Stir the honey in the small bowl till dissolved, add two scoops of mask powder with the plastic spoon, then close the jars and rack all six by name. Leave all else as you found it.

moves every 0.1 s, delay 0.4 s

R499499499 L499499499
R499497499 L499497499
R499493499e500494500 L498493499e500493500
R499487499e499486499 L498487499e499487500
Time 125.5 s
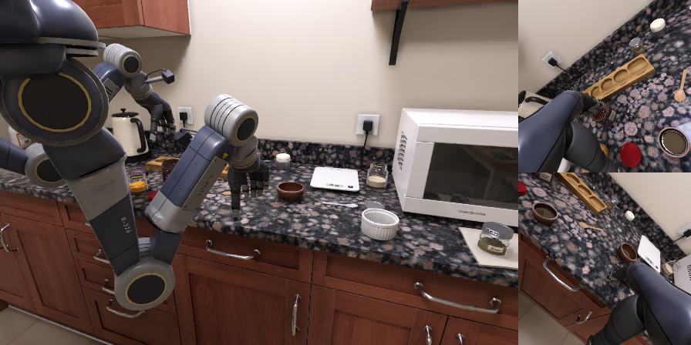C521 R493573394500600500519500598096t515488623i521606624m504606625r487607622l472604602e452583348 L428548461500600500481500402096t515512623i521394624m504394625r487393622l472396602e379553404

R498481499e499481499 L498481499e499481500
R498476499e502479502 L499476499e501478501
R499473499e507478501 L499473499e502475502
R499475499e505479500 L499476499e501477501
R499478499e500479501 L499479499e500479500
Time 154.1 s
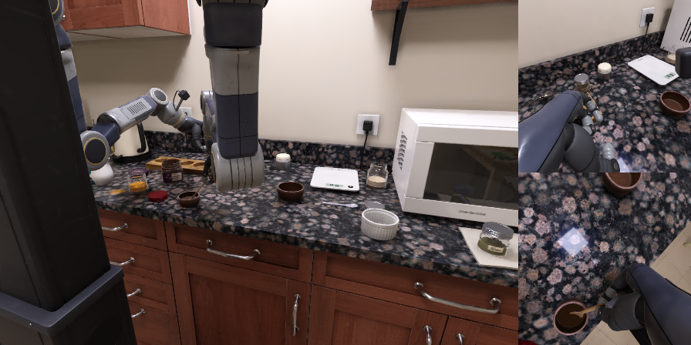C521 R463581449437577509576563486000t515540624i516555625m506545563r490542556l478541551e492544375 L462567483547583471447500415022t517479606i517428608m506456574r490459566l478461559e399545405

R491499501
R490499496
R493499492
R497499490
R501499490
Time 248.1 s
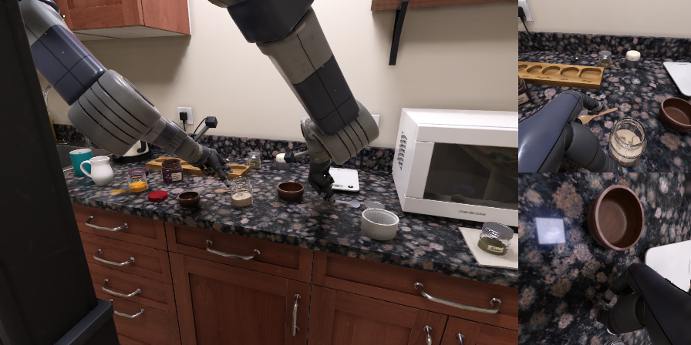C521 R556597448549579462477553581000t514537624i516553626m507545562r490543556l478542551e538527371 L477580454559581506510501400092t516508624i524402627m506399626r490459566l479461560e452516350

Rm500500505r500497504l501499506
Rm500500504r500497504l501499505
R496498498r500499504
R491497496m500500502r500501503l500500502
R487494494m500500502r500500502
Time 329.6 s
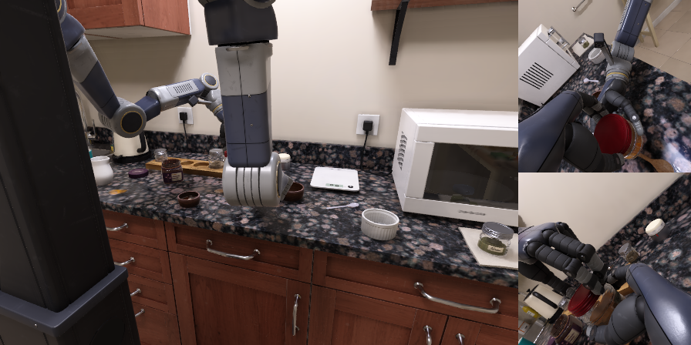C521 R480577476410509543543499590054t516512625i523580625m506581625r490543556l478542551e500546360 L481566476502600498414502551057t518491624i523417625m506420625r490458556l478458551e411531437

Rt501536491 L497499498
hold
L497500499501504501500
hold
Lt489463491
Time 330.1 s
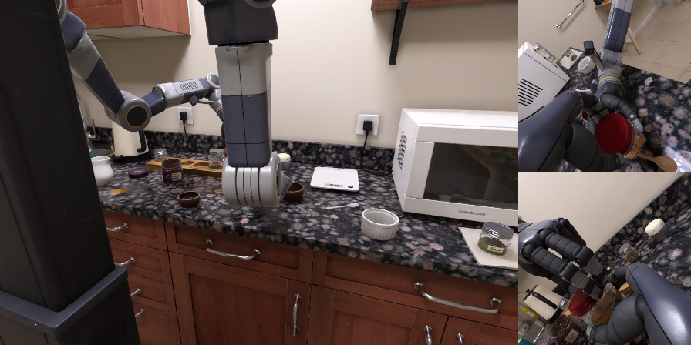C521 R480577476410509543543499590053t517512625i523580625m506581625r490543556l478542551e500546360 L482566476502600498424503564057t517490624i523417626m505420625r490458556l478458551e413527441

L497499499500497500500
L497499500500487501500
Rt499537491 L497499500501487501500
L498499500501494500500
L498499500t497465492m501519495
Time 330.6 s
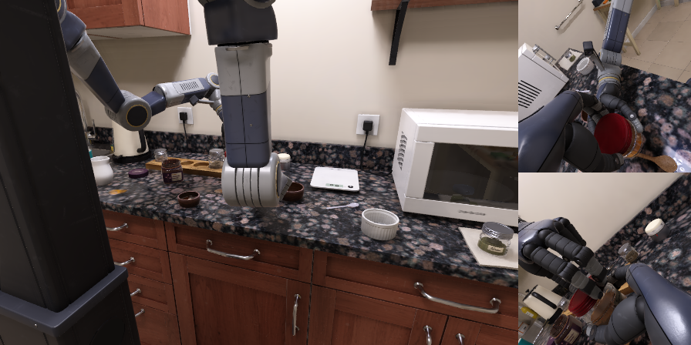C521 R480577476410509544544499590053t517512625i523580625m506581625r490543556l478542551e500546360 L482566476502600498422503563057t516490624i523417626m506419625r490458556l478458551e413528440

hold
Rt498534492i499485498m500484497
Rt499517498i500493499m500492499 Lt499465492
Rt500499500i500501500m500500501
Rt500499500i500502500m500501500 Lt500465492
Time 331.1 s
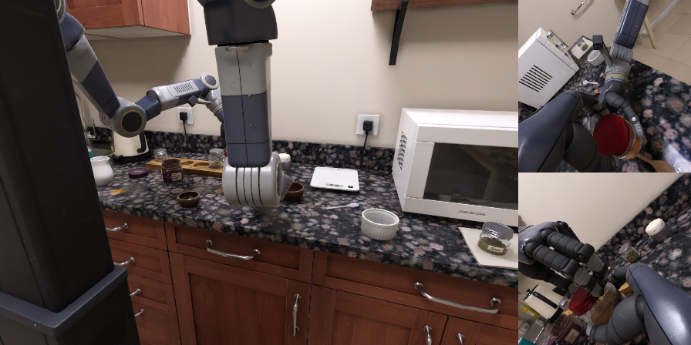C521 R480577476410509543543499590053t517512625i523580625m506581625r490543556l478542551e500546360 L481566476502600498414503551057t510489624i525417626m507418625r490458556l478458551e411531437

Rt500498500i500503500m500502500
Rt500498500i500503500m500503499 Lt506465493m498519495
Rt499492499i500507500m500507499r500499502l500499502 Lt509465493
Rt499485499i500515499m500517499r500499504l500499503 Lt511465493i496519497
Rt499486500i500514500m500518500l501498506
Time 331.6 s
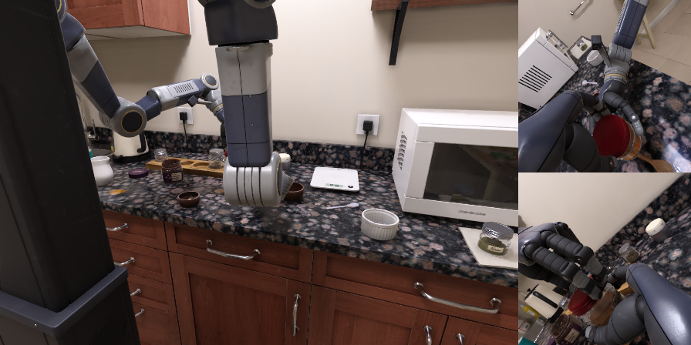C521 R480577476410509542542500591060t517509625i523584625m506584626r490543556l478542551e500546360 L481566476502600498415503552056t505489623i526419626m509418625r490458556l478458551e411531437

Rt499492500m500509500r500497504l500499504 Lt510464493i496520497
Ri500501500m500499500r500497504l500500503
R506498496i500499500l500500502
R515497492r500500502
R525496488r500500502
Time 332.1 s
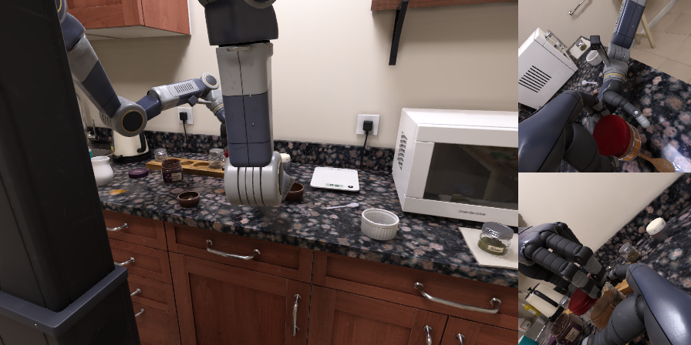C521 R480577476409509541542500591094t516493624i524601625m506603625r490541561l478540556e501546361 L481566476502600499415502552057t510490624i525418626m507419625r490458556l478458551e411530437

R530495486l500500501
R529495487r500501501 L496494495500499501500t505462492
R523496490r500501501l501499502 L491487488500497501500
R514497493l501499501 L486477479500494500500
L481467471500492500500
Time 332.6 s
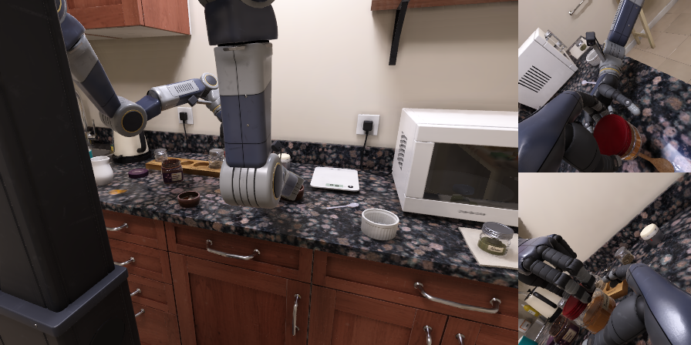C521 R490576472410509542542500591091t515494624i524600625m506600625r490539565l478540558e499546359 L481566476502600499415502552057t513491624i524418626m506419625r490458556l478458551e411530437

R500499498 L478462468500491500500
L477461467500490500500
L475464474500486500500
L472469484499480501500t506462492
L471476498499475501500
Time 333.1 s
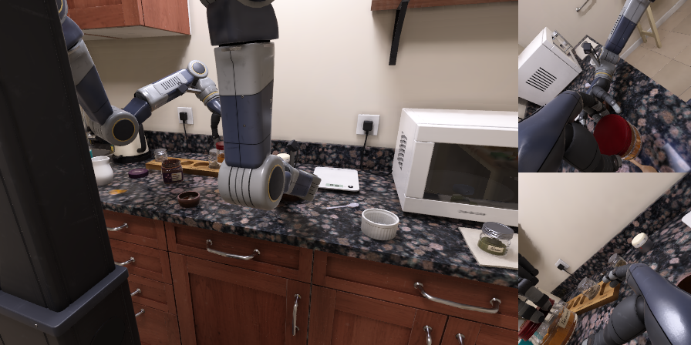C521 R497575469409509541542500591091t515494624i524600625m506600625r490540566l479539559e499546359 L473552465502600499409502542057t514491624i524418626m506419625r490458556l478458551e406537429

L472483513499472500500
L474489523500471500500
L476494528500471501500
L477497530500471501500t502462492m500516496
L478499529500471500500
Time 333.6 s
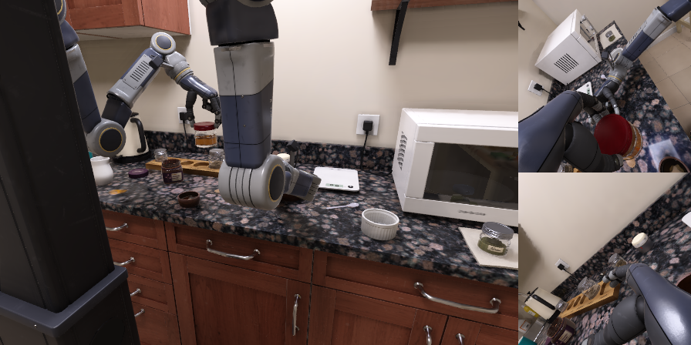C521 R497575469409509541542500591091t515494624i524600625m506600625r490540566l479539559e500546359 L459538460502600500400502504057t517491624i524418626m506420625r490458556l478458551e401541421

L477499529500471500500
L476498530501471501500
L476498532501471501500
L478500533501471500500
L481505537501472500500
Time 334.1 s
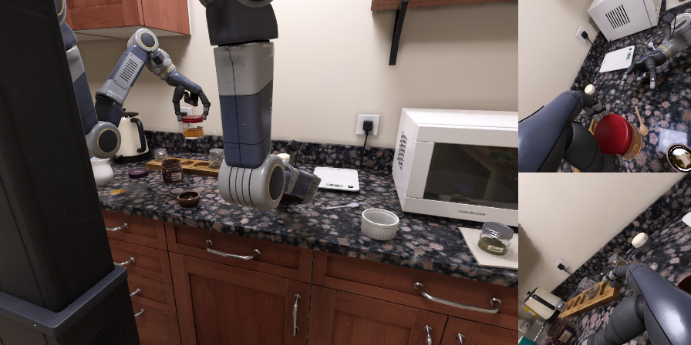C521 R497575469409509541542500591091t515494624i524600625m506600625r490540566l479539559e500546359 L446536476502600500413501451057t516491624i524418626m506420625r490458556l478458551e400541419

L483512542500473501500
L487519544500476501500
L493526543501481501500
L500531541501486500500t501462492
L506534538501490500500
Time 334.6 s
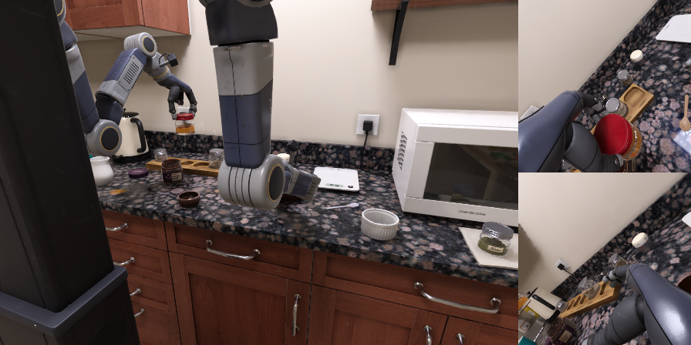C521 R497575469409509541542500591091t515494624i524600625m506600625r490540566l479539559e500546359 L435539497500600501451501413057t516491624i524418626m506420625r490458556l478458551e400540422

L508534537501492500500
L507534538501493500500
L507534539501494500500
L508534538501494500500
L506529531501494500500
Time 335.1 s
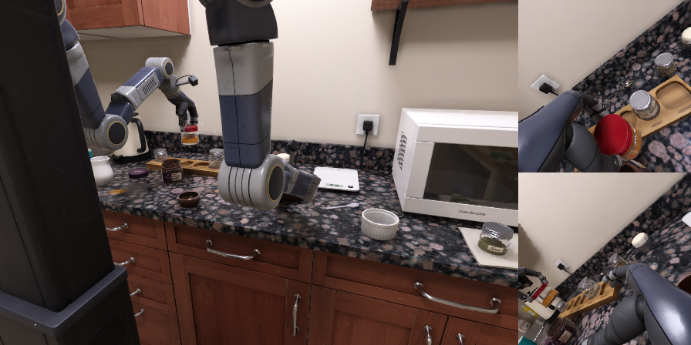C521 R497575469409509541542500591091t515494624i524600625m506600625r490540566l479539559e500546359 L434554517500600500474500403057t514491624i524418626m506420625r490458556l478458551e402538427

L504522522501496500500
L502512512501498500500
hold
hold
Lt504462492
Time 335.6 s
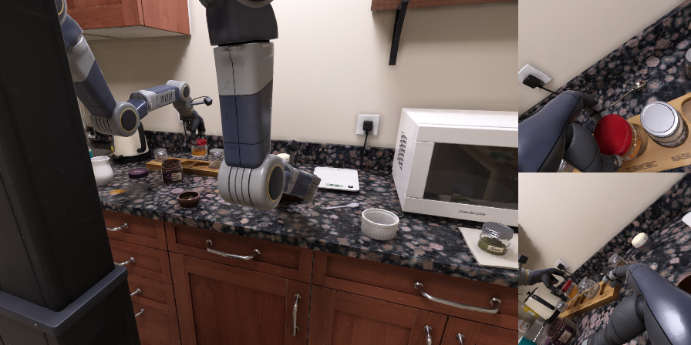C521 R497575469409509541542500591091t515494624i524600625m506600625r490540566l479539559e499546359 L437573538499600500486500401057t514491624i524418626m506420625r490458556l478458551e406531439

hold
hold
hold
L501499499
hold
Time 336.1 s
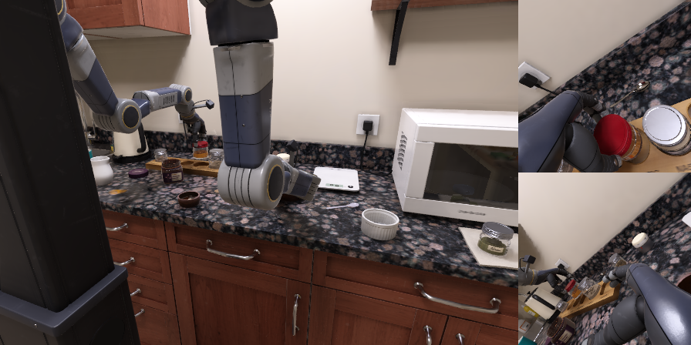C521 R497575469409509541542500591091t515494624i524600625m506600625r490540566l479539559e499546359 L437574539500600501487501401057t514491624i524418626m506420625r490458556l478458551e407530439

hold
hold
L499500499
L498507499501500500500
L497515498501501500500
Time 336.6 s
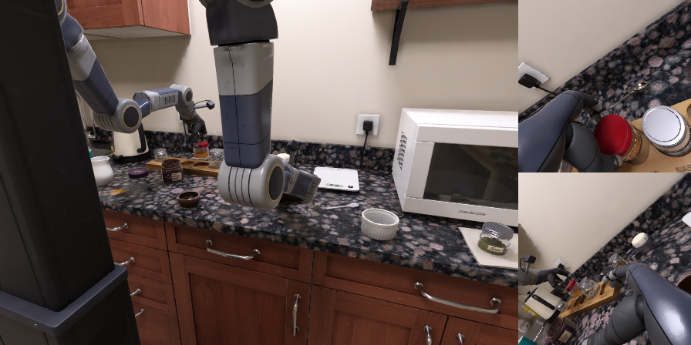C521 R497575469409509541542500591091t515494624i524600625m506600625r490540566l479539559e499546359 L438574539500600501487501401057t514491624i524418626m506420625r490458556l478458551e407530439

L497516498501505500500
L497511499501509499500
L498508499501513499500t505462492
L500508499501515500500
L500507500500516500500
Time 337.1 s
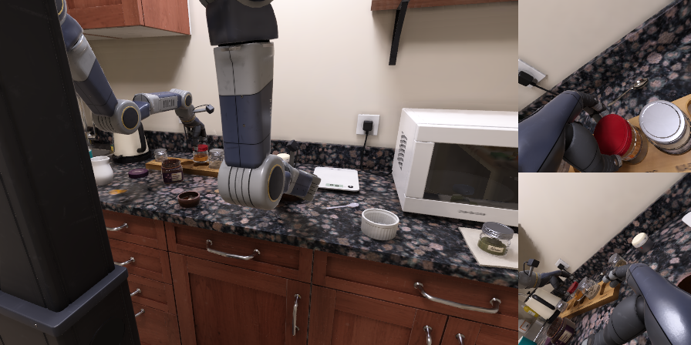C521 R497575469409509541542500591091t515494624i524600625m506600625r490540566l479539559e499546359 L437580539499600502484502401057t514491624i524418626m506420625r490458556l478458551e406531439

L499506500500515500500
L500506499500514500500
L499508499500512500500
L499508500500507499500
Lt499462492
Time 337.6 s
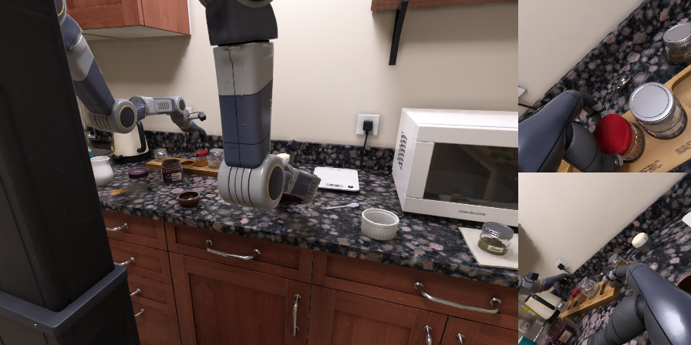C521 R497575469409509541542500591091t515494624i524600625m506600625r490540566l479539559e499546359 L437584539500600502458502409057t517491624i524418626m506421625r490458556l478458551e403530441

hold
Lt496461492m500513497
Lt497470495i499514498m500510498
Lt499489500i500505500m500503500
Lt500501500i500499500m500499500
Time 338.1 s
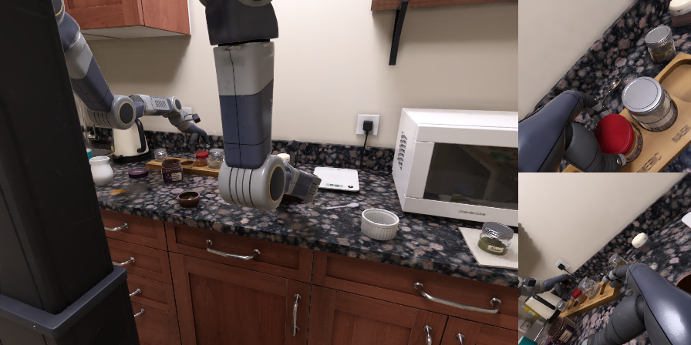C521 R497575468409509541542499591091t515494624i524600625m506600625r490540566l479539559e500546359 L437585539501600503448503415057t520492624i523419626m506422624r490458556l478458551e402528442

Lt500501500i500497500m500497500
Lt499501500i500496500m500496500
Lt500502500i500495500m500495500
Lt497508500i500489500m500487501r500500503l501502503
Lt496509500i500489500m500485501r500501504l501503504
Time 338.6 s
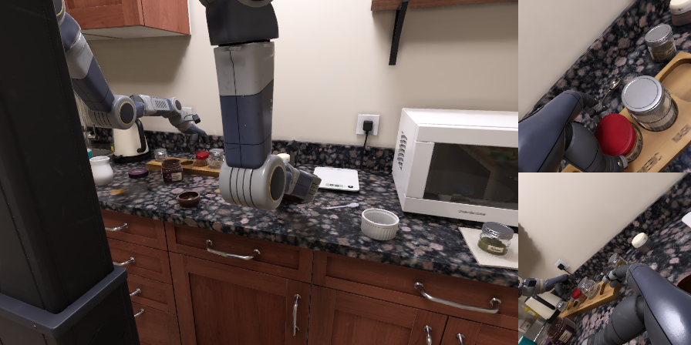C521 R497575469409509541542500591091t515494624i524600625m506600625r490540566l479539559e500546359 L437586540501600502448503415061t521496624i524418626m506421624r490458556l478458551e402528443

Lt496505500r500500505l500501503
Lr500500504l500501502
L500498499t499499500r500500503l500500502
L500490499t499499500
L499480498r500500502l500500502
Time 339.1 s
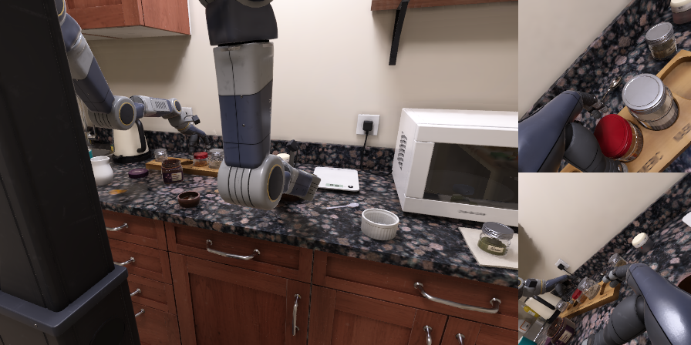C521 R497575469409509541542499591091t515494624i524600625m506600625r490540566l479539559e499546359 L437587540501600502448503415085t517505624i524404626m506405625r490458560l479460554e402528442

L496470497500499501500
L491467496500497501500l500500502
L477476491500490500500r500501501
L463489486499482500500
L455497484499479500500r500501501l501500501
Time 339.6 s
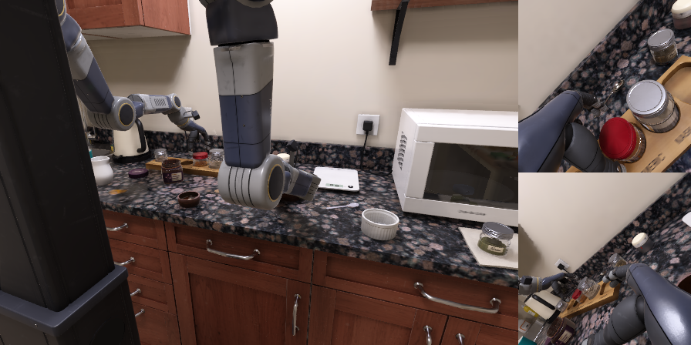C521 R497575469409509541542500591091t515494624i524600625m506600625r490540566l479539559e499546359 L436579539501600502448502414085t515503624i524404626m506404625r490458564l478460557e402529441

L452498485499478500500r500501501
L453500484499477500500
L455500484499477500500l500501501
L453500485499478500500
L451500487499478500500
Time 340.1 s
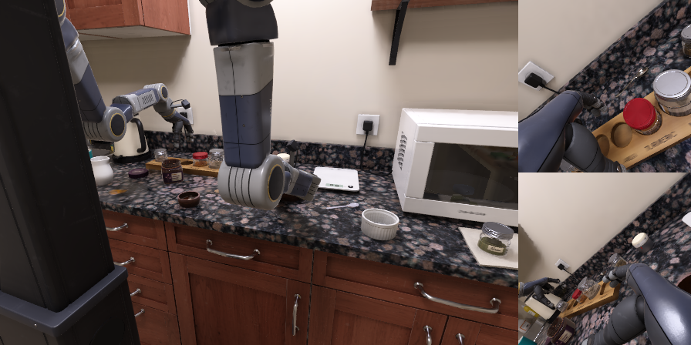C521 R497575469409509541542500591091t515494624i524600625m506600625r490540566l479539559e499546359 L417572533500600502477502403085t515503624i524404626m506404625r490460566l479460559e398536431

L451506486499478500500
L454512486499479500500
L460521487499482501500
L468528488500486501500
L477526491500490500500
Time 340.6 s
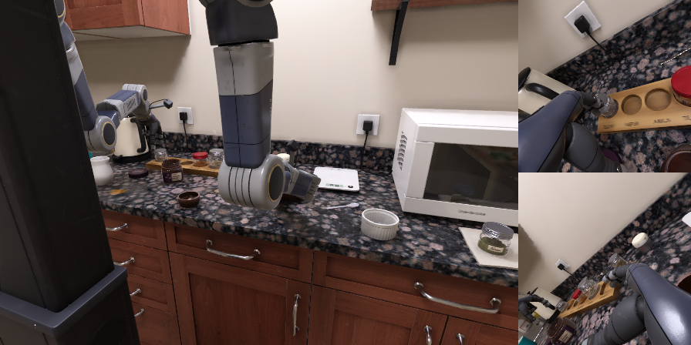C521 R497575469409509541542500591091t515494624i524600625m506600625r490540566l479539559e500546359 L391573525501600501519501402085t515503624i524404626m506404625r490460566l479461560e395540423

L486519495500493500500
L494509498
L498503499
hold
hold
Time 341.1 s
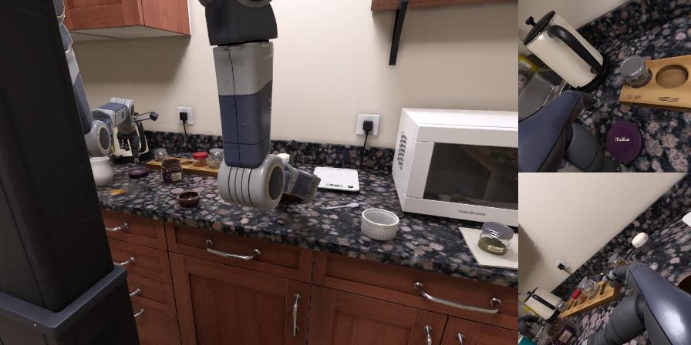C521 R497575469409509541542500591091t515494624i524600625m506600625r490540566l479539559e500546359 L375586520501600500542500409085t515503624i524404626m506404625r490460566l479461560e395542419

hold
hold
L502508501t500507499i500494500m500492500
L503519502
L502523502i500494499
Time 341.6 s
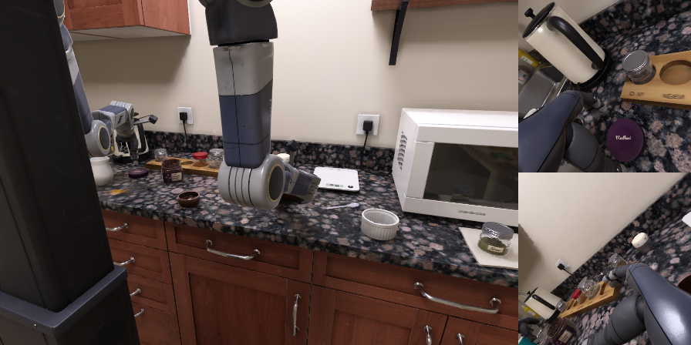C521 R497575469409509541542500591091t515494624i524600625m506600625r490540566l479539559e500546359 L375587520500600500543500410085t515503624i524404626m506404625r490460566l479461560e395542419

L501523501
L500520499
L500517498
L500509498
L500502499
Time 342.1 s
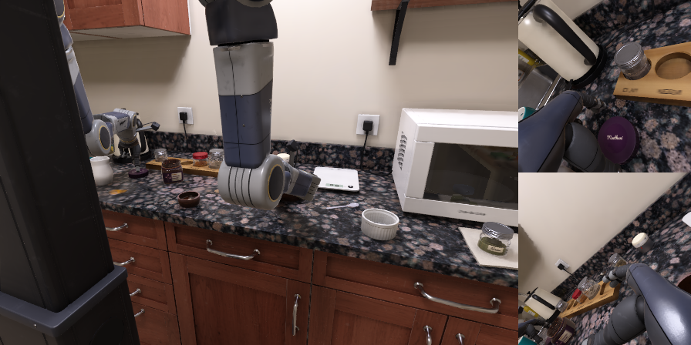C521 R497575469409509541542500591091t515494624i524600625m506600625r490540566l479539559e500546359 L376596522500600500543500410096t515510623i524396625m507396625r490460566l479461560e395541420

L500500499
hold
Lt500492501i500504500m500504500
Lt500485501i500512500m500512500
Lt500486500i500512500m500512500
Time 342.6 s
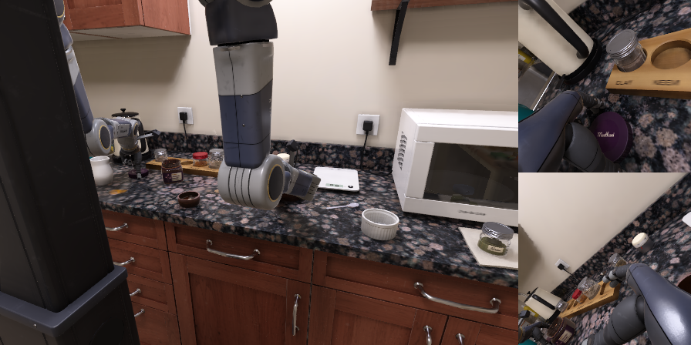C521 R497575469409509541542500591091t515494624i524600625m506600625r490540566l479539559e500546359 L376601522500600500543500410096t515510623i524396625m506396625r490460566l479461560e395541420

Lt500489500i500512500m500513500
Lt500487500i500513500m500512500
Lt500498500i500501500m500512500
Lt501483500i499505501m500504500r500500499l500500499
Lt502468496i499511500m500509499r500500497l501500497
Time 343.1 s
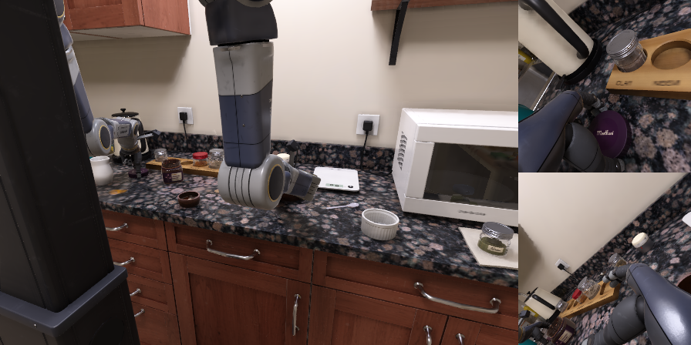C521 R497575469409509541542500591091t515494624i524600625m506600625r490540566l479539559e500546359 L376601522500600500543500410072t515495624i524409625m506408625r490460566l479461560e395541420

L500499499t503457492i498518499m499515498
L501491499i498519499m499517498r500500497l501499497
L501482499t502462492i498521499m500518497r500500497l501499497e497500500
L503472498500499500500r500500497
L505464497500498500500r500500497l500500498
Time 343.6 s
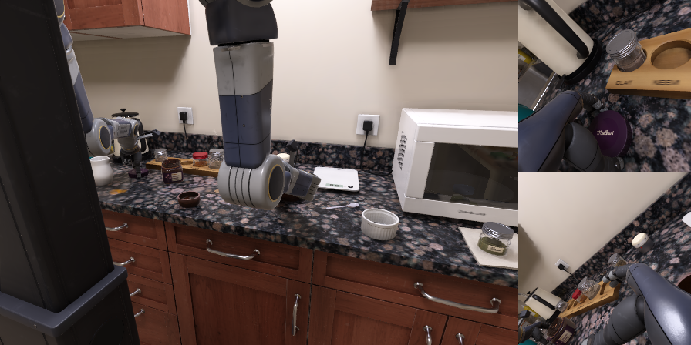C521 R497575469409509541542500591091t515494624i524600625m506600625r490540566l479539559e500546359 L376601522500600500543500410068t515493624i524410625m506409625r490460564l479461558e395541420

L512457495500496500500
L519455493500493500500r500499497l500500498
L529463489499489500500
L538473484499485500500
L544485482500483500500r499499499l500499499
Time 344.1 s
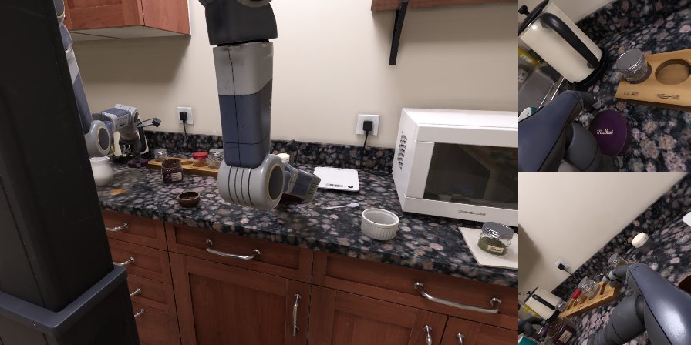C521 R497575469409509541542500591091t515494624i524600625m506600625r490540566l479539559e500546359 L379585521500600500546500411068t515492624i524410625m506409625r490460559l479460554e395542418

L546495482500482500500
L545499482500482500500
L542499483500483500500r500499499l500499499
L534499486499487500500
L524499490499491500500
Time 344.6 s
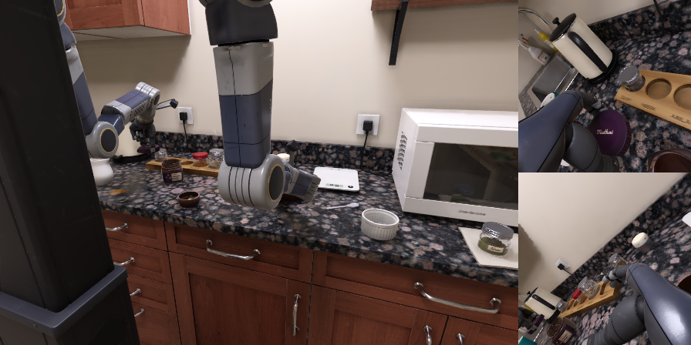C521 R497575469409509541542500591091t515494624i524600625m506600625r490540566l479539559e500546359 L399573513500600501568500427068t515492624i524410625m506409625r490459557l479459552e401542418

L512499495
R499499499 L503499498
hold
hold
hold
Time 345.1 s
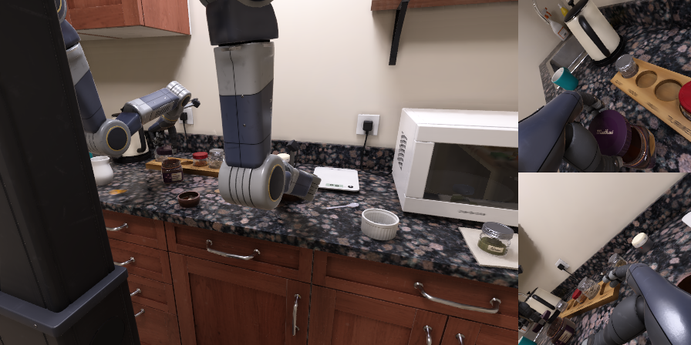C521 R497575469409509541542500591091t515494624i524600625m506600625r490540566l479539559e500546359 L415572507500600501582500443068t515492624i524410625m506409625r490458556l478458551e406540421

hold
L502508498
L503516498
L504519499501500501500
L503516500
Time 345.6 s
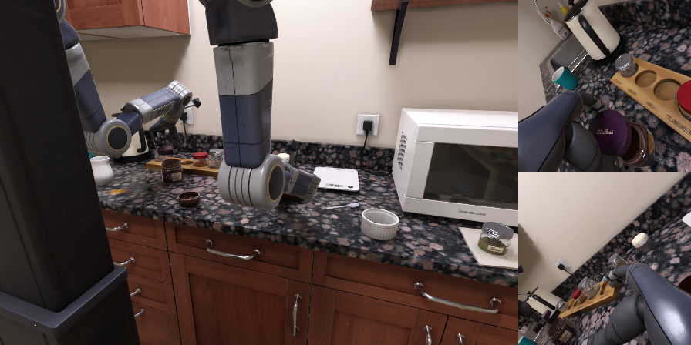C521 R497575469409509541542500591091t515494624i524600625m506600625r490540566l479539559e500546359 L415572507500600500582500443068t515492624i524410625m506409625r490458556l478458551e406540421

L502509499
hold
L500500499
hold
hold
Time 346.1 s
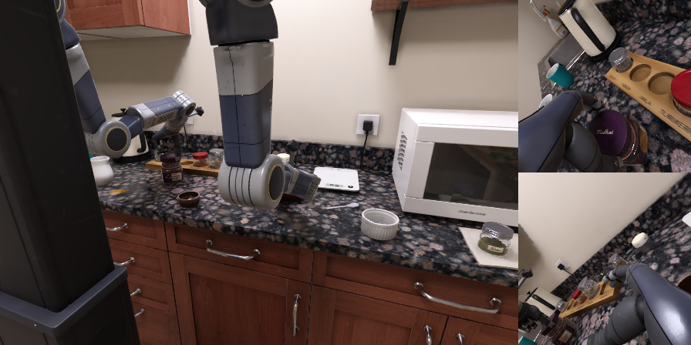C521 R497575469409509541542500591091t515494624i524600625m506600625r490540566l479539559e500546359 L416580507499600501582501443068t515492624i524410625m506409625r490458556l478458551e406541420

L499498499
hold
L499498498
Lt504462493r500499499
hold
